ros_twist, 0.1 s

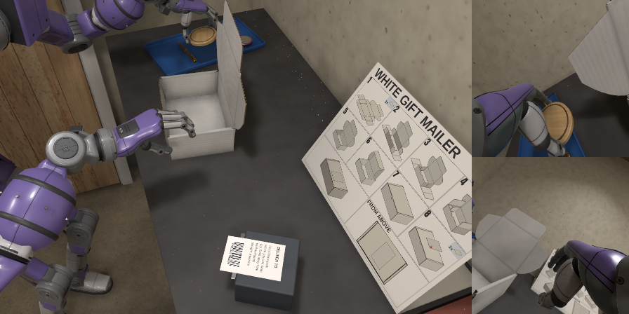R 490 29 991, 57 41 -71, 58 41 70, 52, tips 15 13 124, 21 81 125, 4 80 126, -13 81 121. L 428 528 935, 13 10 -99, -77 -61 -16, 81, tips 15 -2 125, 21 -98 125, 4 -98 126, -13 -92 122. Base. Camera 718 -569 1615, -11 67 -74, 99 16 0

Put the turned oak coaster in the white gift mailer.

right_twist: {linear: {x: 0.000, y: 0.000, z: 0.000}, angular: {x: 0.00, y: 0.00, z: 0.00}}
right_gripper: {position: 0.053}
right_thumb: {thumb_x: 0.000, thumb_y: 0.000, thumb_z: 0.000}
right_index: {index_x: 0.000, index_y: 0.000, index_z: 0.000}
right_middle: {middle_x: 0.000, middle_y: 0.000, middle_z: 0.000}
right_ring: {ring_x: 0.000, ring_y: 0.000, ring_z: 0.000}
left_twist: {linear: {x: -0.040, y: -0.226, z: 0.052}, angular: {x: 0.11, y: -0.02, z: -0.56}}
left_gripper: {position: 0.066}
left_thumb: {thumb_x: 0.000, thumb_y: 0.000, thumb_z: 0.000}
left_index: {index_x: 0.000, index_y: 0.000, index_z: 0.000}
left_middle: {middle_x: 0.000, middle_y: 0.000, middle_z: 0.000}
left_ring: {ring_x: 0.000, ring_y: 0.000, ring_z: 0.000}
cmd_vel: {linear: {x: 0.000, y: 0.000}, angular: {z: 0.00}}
